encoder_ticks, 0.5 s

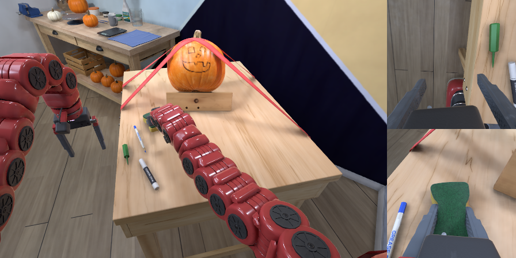R joints 18 25 -21 6 -18 -17 11, 880 1 924, 75 17 -64, 22 -98 0, 40. L joints 44 36 -25 5 16 -40 22, 670 209 1013, 0 0 -100, 16 -99 0, 80. Torso joints 612. Camera 167 -17 1486, 73 -16 -66, -21 -98 0
2247,2335,1811,2112,1842,1852,2173,40,2552,2459,1760,2100,2230,1596,2296,80,612

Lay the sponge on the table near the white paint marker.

2202,2348,1834,2093,1849,1866,2204,38,2548,2460,1762,2098,2230,1598,2294,80,611
